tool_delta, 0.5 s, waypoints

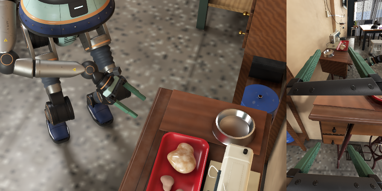R 6 1343 1131, 79 54 -29, -34 0 -94, 80. L 224 972 1464, 3 7 -100, -100 0 -3, 80. Camera 1404, 1 75 66, 100 -2 0

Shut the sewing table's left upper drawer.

done
